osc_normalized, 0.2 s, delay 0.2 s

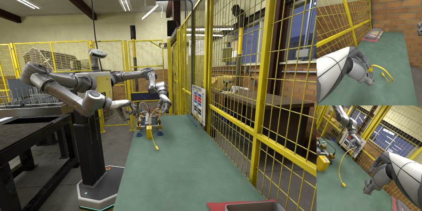R 581 -472 1112, 36 31 -88, 67 57 48, 12, tips 16 30 123, 18 71 124, 7 47 81, -11 43 72. L 684 -215 1065, -27 -41 -87, -83 56 -1, 1, tips 18 -38 122, 21 -62 124, 7 -48 67, -11 -47 60. Base. Camera 945 -1265 1369, -25 94 -22, 97 25 -4

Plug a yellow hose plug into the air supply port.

[0.000, 0.002, 0.001, 0.000, 0.000, 0.000, 0.76, 0.000, 0.000, 0.000, 0.000, 0.000, 0.000, 0.000, 0.000, 0.000, 0.000, 0.000, 0.000, -0.214, 0.143, -0.116, 0.003, 0.055, -0.039, 1.00, 0.000, 0.000, 0.000, 0.000, 0.000, 0.000, 0.000, 0.000, 0.000, 0.000, 0.000, 0.000, 0.000, 0.000, 0.000]
